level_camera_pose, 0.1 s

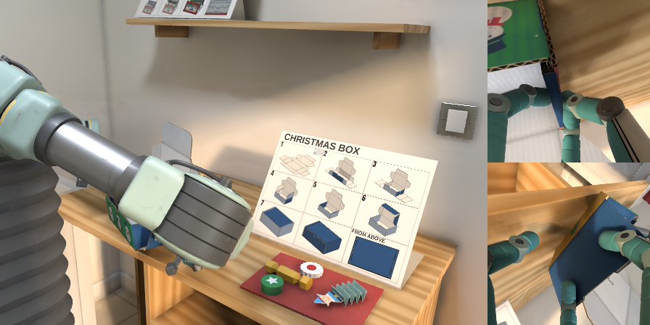R -132 476 860, -42 56 71, -38 -82 42, 69, tips 0 -42 147, 37 21 147, -37 21 147. L -327 472 1147, 30 84 45, -86 3 51, 9, tips 0 -3 143, 13 -20 142, -11 -2 138. Base. Camera 540, 1 31 95, 100 -3 0
R467619465458556571462418542069t500500500i500500500m500500500 L418618537530584545414503551009t500500500i500500500m500500500 B500500500

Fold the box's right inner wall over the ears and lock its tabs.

R463617472455553572463416539069 L418620536529585545414502551021t492473474i493539486m516505490
